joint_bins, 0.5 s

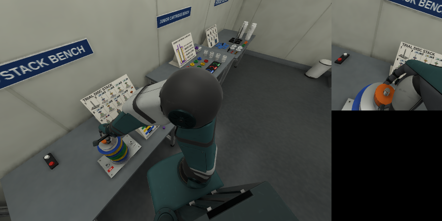R joints -48 9 134 -6 36, 360 377 276, -13 38 -92, 94 34 0, 22, tips 5 22 123, 18 74 126, 7 45 62. Torso joints 685. Base. Camera 11 147 850, 58 -21 -79, -34 -94 0

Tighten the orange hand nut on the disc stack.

146 100 135 155 115 92 130 117 129 127 138 128 128 127 133 128 128 128 128
